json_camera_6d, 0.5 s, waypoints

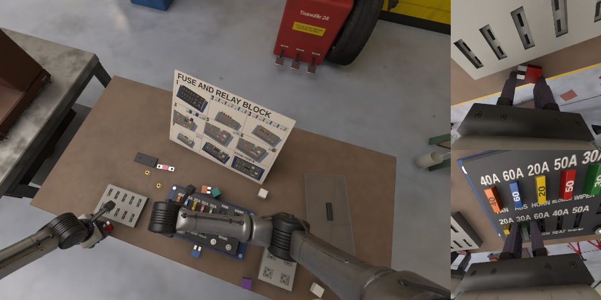R -155 236 708, 0 36 93, 95 30 -11, 19. L -439 286 755, 0 36 93, 63 72 -28, 33. Base. Head -11 69. Camera 1660, 0 -36 -93
{"right": {"position": [-0.155, 0.236, 0.708], "rotation": [0.319, -0.885, 0.340, 0.948, 0.299, -0.112], "gripper": 0.019}, "left": {"position": [-0.439, 0.286, 0.755], "rotation": [0.775, -0.590, 0.224, 0.632, 0.723, -0.281], "gripper": 0.033}, "base": [0.000, 0.000, 0.000], "head": [-0.197, 1.199]}

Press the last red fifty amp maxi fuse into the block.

{"right": {"position": [-0.155, 0.235, 0.706], "rotation": [0.319, -0.885, 0.339, 0.948, 0.298, -0.114], "gripper": 0.019}, "left": {"position": [-0.435, 0.277, 0.732], "rotation": [0.758, -0.614, 0.219, 0.651, 0.703, -0.285], "gripper": 0.000}, "base": [0.000, 0.000, 0.000], "head": [-0.198, 1.199]}
